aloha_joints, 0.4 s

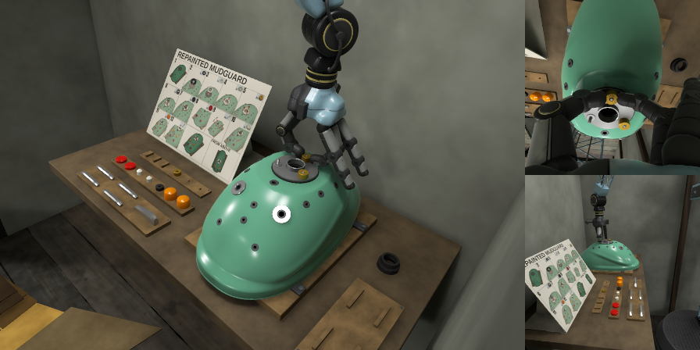R joints -2 60 -18 94 31 31 50, 748 -129 201, 0 0 -100, 10 -99 0, 15, tips 0 -22 157, 30 119 162, 0 17 159, -30 115 165. Torso joints 762. Base. Camera 148 -490 626, 64 52 -57, 66 -74 7
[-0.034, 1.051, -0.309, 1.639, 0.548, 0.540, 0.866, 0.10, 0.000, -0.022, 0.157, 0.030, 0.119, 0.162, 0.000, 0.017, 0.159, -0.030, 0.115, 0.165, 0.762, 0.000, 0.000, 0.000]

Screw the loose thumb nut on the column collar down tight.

[-0.094, 1.069, -0.394, 1.645, 0.685, 0.570, 1.191, 0.00, 0.000, -0.006, 0.150, 0.030, 0.106, 0.170, 0.000, -0.009, 0.144, -0.030, 0.107, 0.171, 0.763, 0.000, 0.000, 0.000]
